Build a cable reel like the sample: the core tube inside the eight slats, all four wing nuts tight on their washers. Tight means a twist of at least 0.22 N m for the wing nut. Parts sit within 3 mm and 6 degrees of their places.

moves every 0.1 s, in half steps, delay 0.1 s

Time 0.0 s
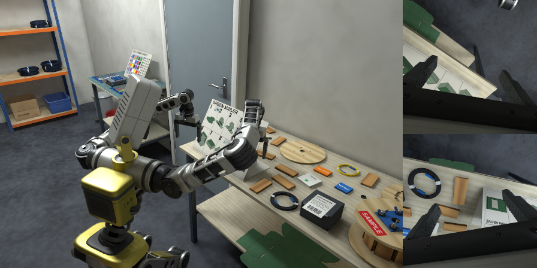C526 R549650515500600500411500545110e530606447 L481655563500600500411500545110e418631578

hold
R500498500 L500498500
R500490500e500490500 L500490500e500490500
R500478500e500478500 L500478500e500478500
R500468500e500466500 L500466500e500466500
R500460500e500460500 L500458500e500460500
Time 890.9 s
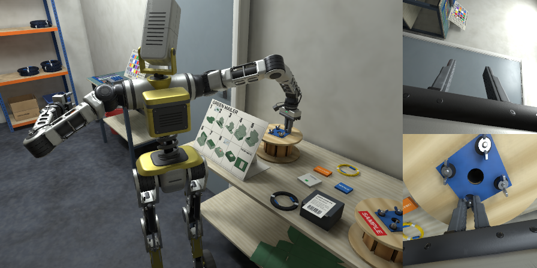C526 R613664597500600500457500590013e575566553 L330614605506500600500400500050e351614483

R500500500500544500500
R500500500500534500500
hold
hold
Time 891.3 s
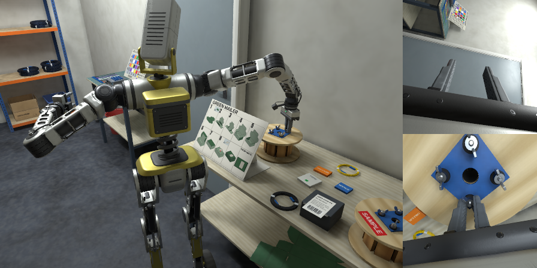C526 R613664597500600500476500597014e575565554 L330614605506500600500400500050e351614483

R500500500500528500500
R500500500500550500500
R500500500500540500500
hold
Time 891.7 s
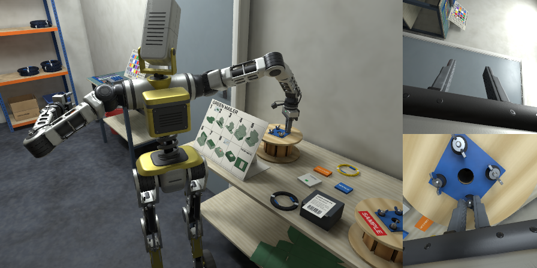C526 R613664597500600499497501600014e575563555 L330614605506500600500400500050e351614483

hold
hold
R500500500502502501514
R500500500502502501512
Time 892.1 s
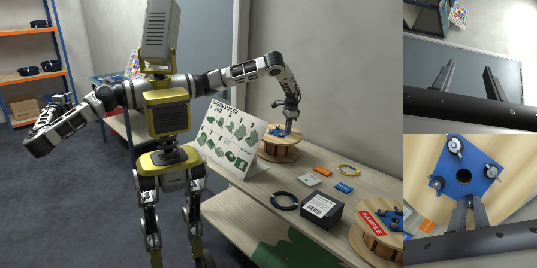C526 R613664597500600499499501600016e575563556 L330614605506500600500400500050e351614483

hold
hold
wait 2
R500496500
R500488500
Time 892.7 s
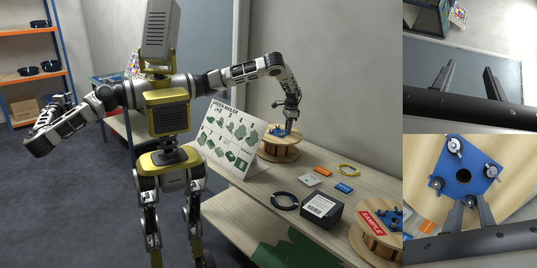C526 R613664597499600500500500600026e575563555 L330614605506500600500400500050e351614483

R498480499
R496474500
R481472500
R465476499500498500500
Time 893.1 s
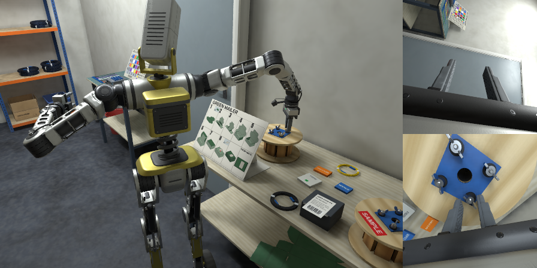C526 R612660597499600500500500600026e574561554 L330614605506500600500400500050e351614483

R444484497
R430492498500496500500
R428502501500496500500
R437510502500496500500
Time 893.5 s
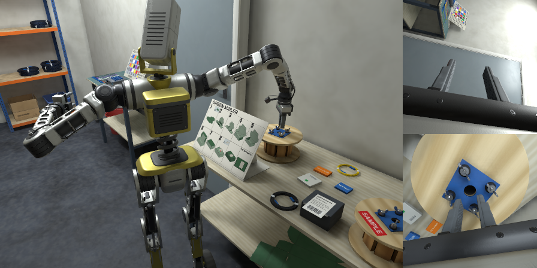C526 R601656597500600500498500600026e570554551 L330614605506500600500400500050e351614483

R457518501
R477522499
R491524499
R498522499
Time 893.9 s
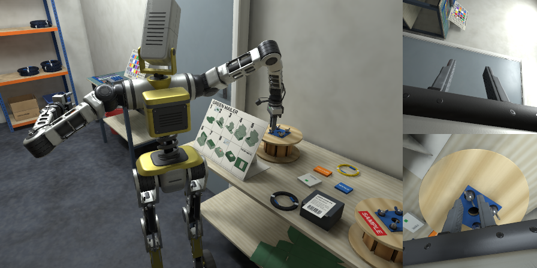C526 R591659597500600500497500600026e569552553 L330614605506500600500400500050e351614483

R502518501
R500512500500498500500
R501506498
hold
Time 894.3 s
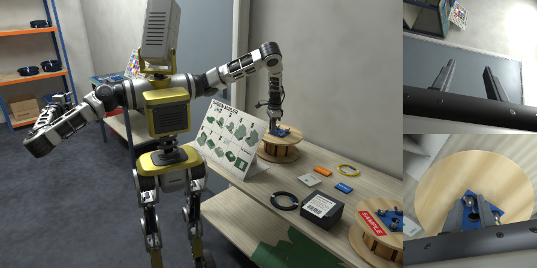C526 R591663597500600500496500600026e571553555 L330614605506500600500400500050e351614483

R500500500
hold
R500500500500500500474
hold
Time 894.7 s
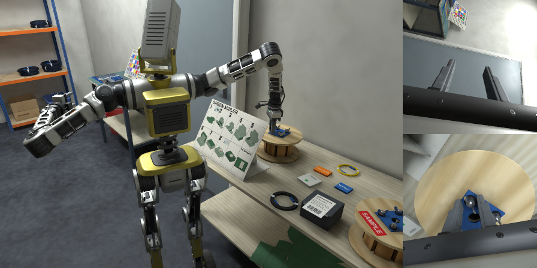C526 R591664597500600500496500600025e571554555 L330614605506500600500400500050e351614483

hold
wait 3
R500500500500528500500
R500500500500550500500
R500500500500538500500
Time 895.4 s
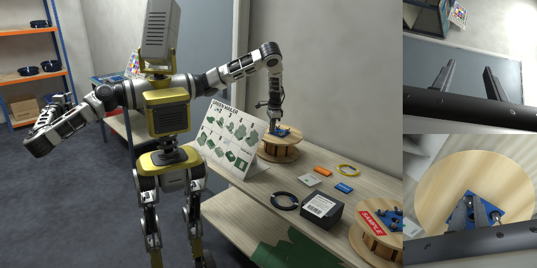C526 R591664597500600500503500600013e571553555 L330614605506500600500400500050e351614483

R500500500500516500500
hold
hold
R500502500500540500500
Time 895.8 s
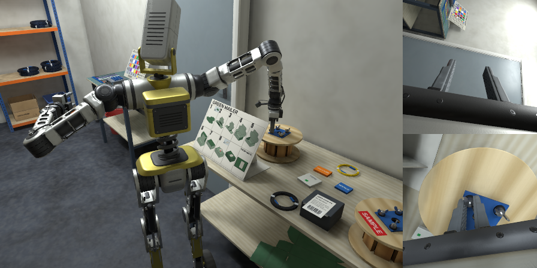C526 R591664597500600500520500598013e570552557 L330614605506500600500400500050e351614483

R500502500500572500500
R502502501500554500500
R502502501500522500500
hold
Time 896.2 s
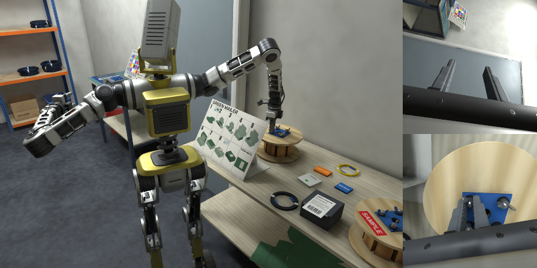C526 R591664597500600500550500586014e570550560 L330614605506500600500400500050e351614483

hold
R500502500500526500500
R500502500500546500500
R500502500500536500500
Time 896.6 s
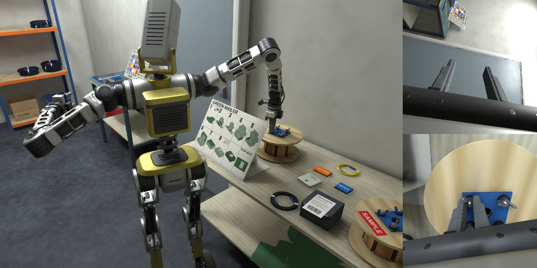C526 R591664597500600500558500582014e570550561 L330614605506500600500400500050e351614483

R500502500500516500500
hold
hold
R500502500500502500514
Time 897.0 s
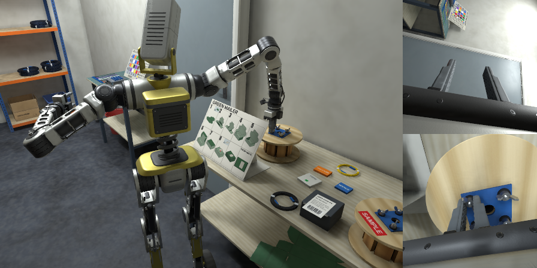C526 R591664597500600500570500572014e569549562 L330614605506500600500400500050e351614483

R500502500500502500512
hold
hold
hold
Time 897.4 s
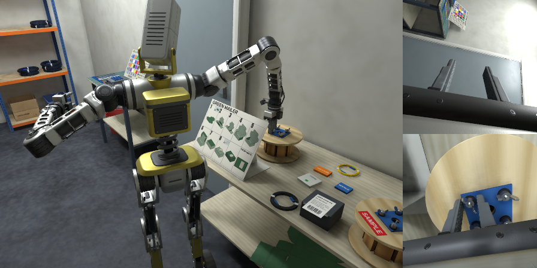C526 R591664597500600500571500571026e569549563 L330614605506500600500400500050e351614483

hold
R500494500
R500488500
R500480500
R502476501500498500500
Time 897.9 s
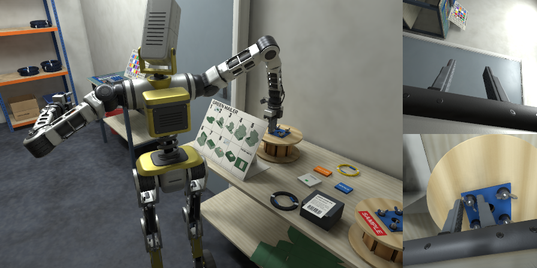C526 R591662597500600500570500571026e569548562 L330614605506500600500400500050e351614483

R504476505500492500500
R506478506500484500500
R509486508500476500500
R511492512500470500500
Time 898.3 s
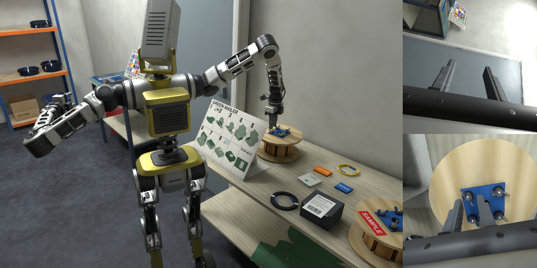C526 R592657598500600500564500576026e567546559 L330614605506500600500400500050e351614483

R513496513500466500500
R513496513500464500500
R513496513500464500500
R513498513500464500500
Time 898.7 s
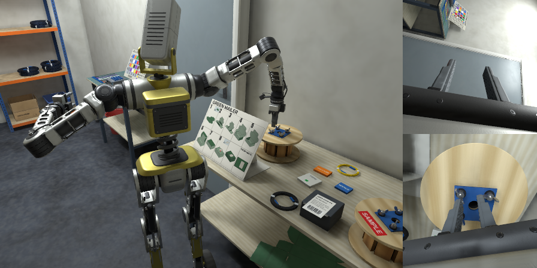C526 R595656600500600500543500590026e569549557 L330614605506500600500400500050e351614483

R513500513500464500500
R513500513500464500500
R513500513500466500500
R513502513500466500500
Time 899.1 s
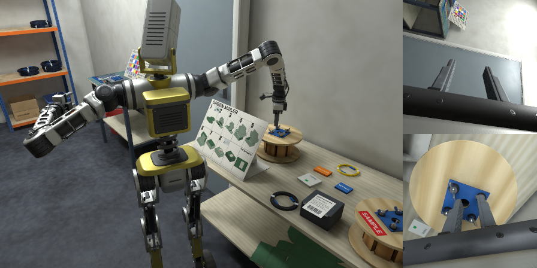C526 R598656603500600500517500598026e570552557 L330614605506500600500400500050e351614483

R513504513500464500500
R514504516500464500500
R511506512500468500500
R510510511500472500500
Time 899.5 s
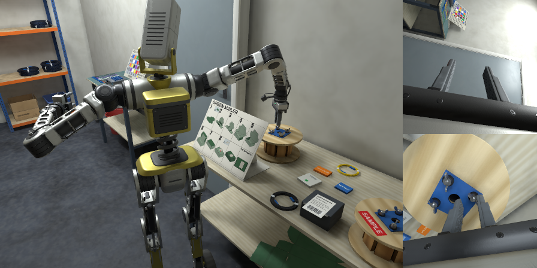C526 R601657606500600500491500600026e573556557 L330614605506500600500400500050e351614483

R508516505500482500500
R505520503500490500500
R502522501
R500522500
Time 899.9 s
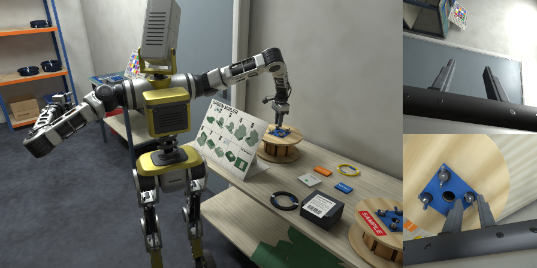C526 R602660607499600500479500598026e574560558 L330614605506500600500400500050e351614483

R500518500
R501512498
hold
hold
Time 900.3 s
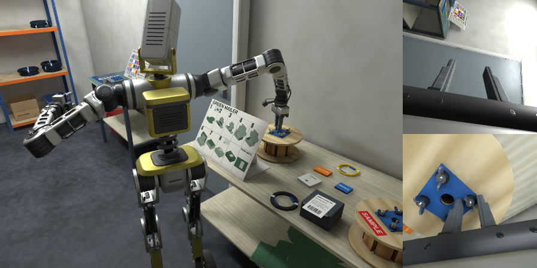C526 R602664607499600500479500598026e575561560 L330614605506500600500400500050e351614483

hold
R500500500500500500474
hold
hold
hold
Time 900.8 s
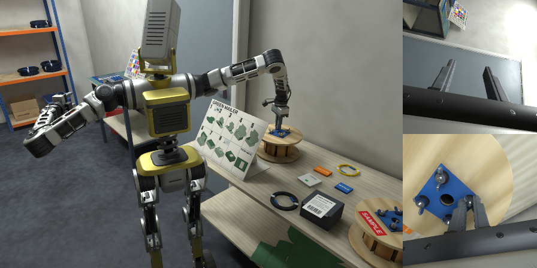C526 R602664607499600500479500598013e575561560 L330614605506500600500400500050e351614483

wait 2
R500502500500524500500
R500502500500546500500
R500502500500536500500
R502502501500516500500
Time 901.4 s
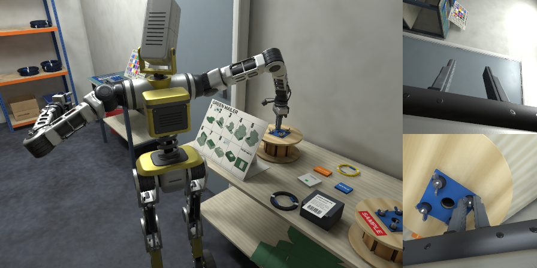C526 R602664607499600500498500600014e575561561 L330614605506500600500400500050e351614483

hold
hold
R502502501500502500514
R502502501500502500512
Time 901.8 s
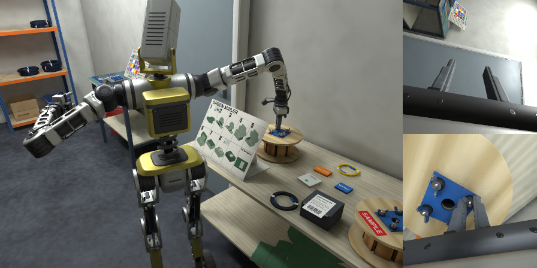C526 R602664607500600500501500600016e575560561 L330614605506500600500400500050e351614483

hold
hold
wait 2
R500494500
R501488498
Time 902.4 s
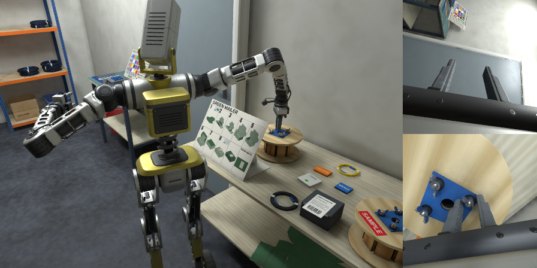C526 R602664607500600500502500600026e575560561 L330614605506500600500400500050e351614483

R499480497
R499474494500502500500
R499474483500508500500
R499478468500514500500
